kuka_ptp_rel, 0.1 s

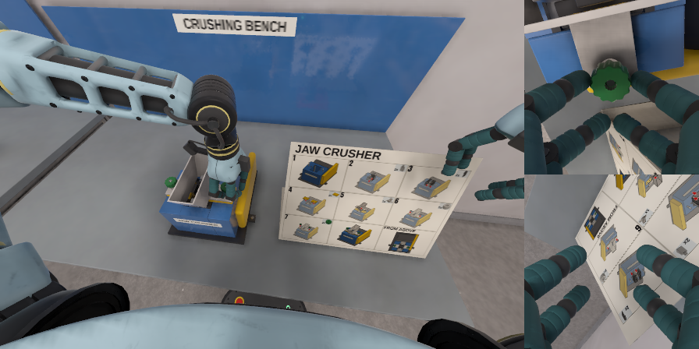R joints 144 81 -109 121 116 -115 15, 331 -333 314, 0 -1 -100, 87 49 0, 36, tips 19 -26 131, 19 26 131, -19 26 131, -19 -26 131. L joints -49 144 62 125 -64 72 62, 355 98 185, 0 0 -100, 97 -25 0, 29, tips 19 22 131, 19 -23 131, -19 -8 127, -19 9 127. Torso joints 637. Camera 127 5 549, 60 5 -80, 9 -100 0

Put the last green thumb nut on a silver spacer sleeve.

R: GRIP(36.8)
L: PTP_REL {A1 0.92, A2 0.72, A3 -1.17, A4 -0.68, A5 0.92, A6 -0.69, A7 6.85}
L: GRIP(46.2)
L: SET_middle({middle_x 0.0, middle_y -2.6, middle_z 0.7})
L: SET_ring({ring_x 0.0, ring_y 2.6, ring_z 0.6})
